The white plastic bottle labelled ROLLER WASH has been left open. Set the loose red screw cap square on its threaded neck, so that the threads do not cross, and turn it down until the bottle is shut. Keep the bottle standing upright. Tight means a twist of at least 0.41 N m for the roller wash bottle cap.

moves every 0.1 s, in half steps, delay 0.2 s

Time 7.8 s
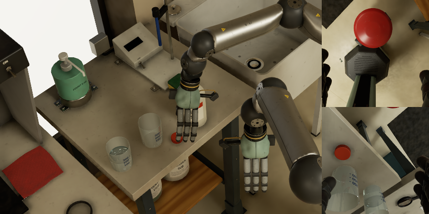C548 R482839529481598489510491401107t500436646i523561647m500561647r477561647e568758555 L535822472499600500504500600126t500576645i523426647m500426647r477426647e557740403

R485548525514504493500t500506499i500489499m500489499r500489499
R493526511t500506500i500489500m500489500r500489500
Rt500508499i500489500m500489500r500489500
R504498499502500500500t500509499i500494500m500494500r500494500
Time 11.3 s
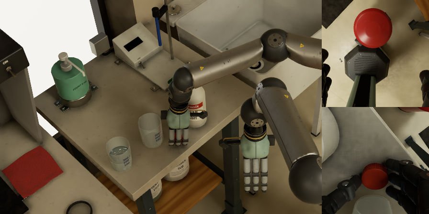C548 R477866538487599502507503400038t500471645i523521646m500526647r477521647e559773543 L535822472499600500504500600126t500576645i523426647m500426647r477426647e557740403

Ri500495500r500495500
Ri500495500r500495500
R505498497i500495500r500495500
Ri500495500r500495500
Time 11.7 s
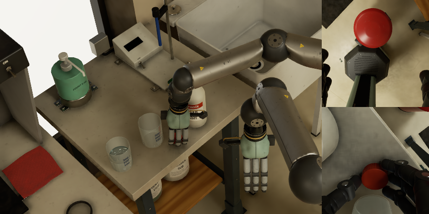C548 R477866538487599502507503400038t500471645i523515647m500526647r477514647e558773543 L535822472499600500504500600126t500576645i523426647m500426647r477426647e557740403

Ri500495500r500495500
Ri500494500r500494500
Ri500494500r500494500
Ri500493499r500494499
Rt500508498i500495498m500496499r500495498
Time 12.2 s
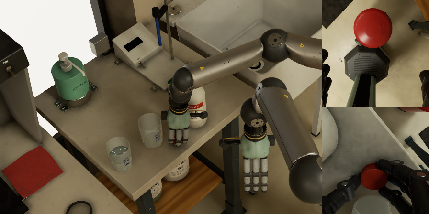C548 R477866537487599502507503400038t500470645i523511648m500526647r477510648e559772543 L535822472499600500504500600126t500576645i523426647m500426647r477426647e557740403

R504500499t500519494i500491495m500491498r500491495
Rt500529489i500486493m500486496r500486493
Rt500530489i500485493m500487496r500485493
Rm500487496
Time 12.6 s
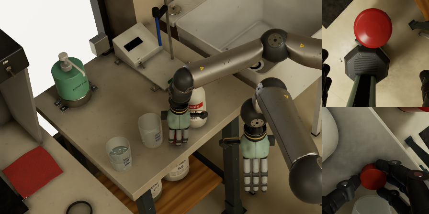C548 R477866537487599502507503400034t500471645i523509647m500523646r477507647e559773543 L535822472499600500504500600126t500576645i523426647m500426647r477426647e557740403

Rt500528489i500485493
Rr500486493
hold
R502498499
hold
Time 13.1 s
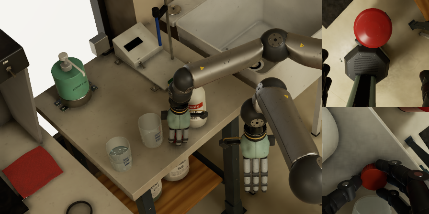C548 R477866537487599502507503400033t500472645i523509647m500523646r477507646e559772543 L535822472499600500504500600126t500576645i523426647m500426647r477426647e557740403

hold
R503492497
R503474495
R503452495e500470492
R505434495
